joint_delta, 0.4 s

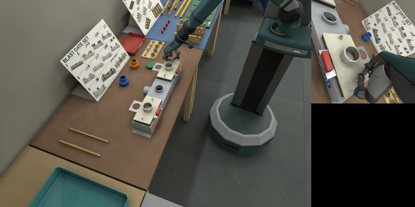R joints 60 46 99 4 -6, 366 -513 913, -10 5 -99, 57 -82 -9, 8, tips 18 30 107, 18 61 107, 7 44 67. Torso joints 705. Base. Camera 1316 -50 1801, -53 -34 -78, -49 87 -4

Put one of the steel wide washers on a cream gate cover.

R500501504496500498t500501499i500498499m500500500 B500500500
